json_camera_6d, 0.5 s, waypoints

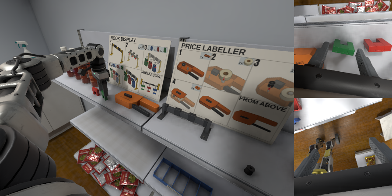R 518 150 8, 0 85 53, 76 35 -55, 110. L -235 -35 676, -1 85 53, -62 -42 66, 60. Base. Head 41 32. Camera 376, 0 -85 -53
{"right": {"position": [0.518, 0.150, 0.008], "rotation": [0.650, -0.404, 0.644, 0.760, 0.346, -0.550], "gripper": 0.110}, "left": {"position": [-0.235, -0.035, 0.676], "rotation": [-0.787, 0.325, -0.524, -0.617, -0.424, 0.663], "gripper": 0.060}, "base": [0.000, 0.000, 0.000], "head": [0.707, 0.560]}

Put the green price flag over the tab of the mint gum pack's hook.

{"right": {"position": [0.518, 0.151, 0.008], "rotation": [0.650, -0.404, 0.643, 0.760, 0.346, -0.550], "gripper": 0.110}, "left": {"position": [-0.235, -0.027, 0.682], "rotation": [-0.787, 0.326, -0.523, -0.617, -0.424, 0.663], "gripper": 0.060}, "base": [0.000, 0.000, 0.000], "head": [0.706, 0.560]}
